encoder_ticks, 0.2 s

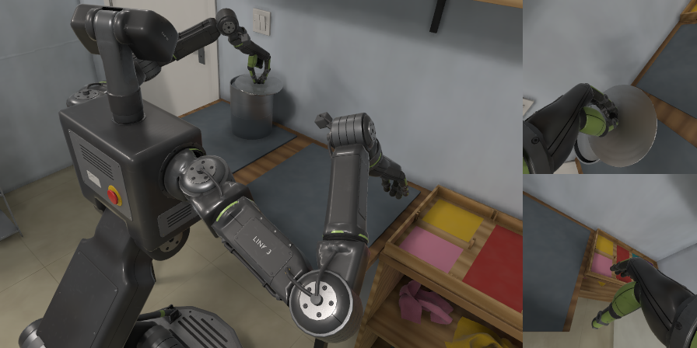R joints 111 105 -77 132 -97 92 -138, 312 -428 1069, 0 0 -100, 96 -29 0, 96, tips 15 -12 123, 21 106 124, 4 106 125, -13 107 122, -28 104 102. L joints 90 35 -64 77 73 -80 17, 616 170 1072, 0 0 -100, -92 39 0, 6, tips 15 -35 125, 24 -57 127, 6 -55 125, -10 -42 56, -22 -42 51. Torso joints 381. Base. Camera -352 -688 1611, 61 53 -59, 66 -75 2
3312,3240,1177,3554,948,3092,477,96,15,-12,123,21,106,124,4,106,125,-13,107,122,-28,104,102,3069,2443,1318,2926,2876,1141,2240,6,15,-35,125,24,-57,127,6,-55,125,-10,-42,56,-22,-42,51,381,0,0,2048

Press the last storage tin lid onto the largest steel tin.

3312,3241,1178,3554,949,3092,477,96,15,-12,123,21,106,124,4,106,125,-13,107,122,-28,104,102,3090,2432,1335,2797,2896,1146,2122,0,17,-52,119,22,-45,122,5,-48,121,-11,-43,56,-21,-41,52,381,0,0,2048
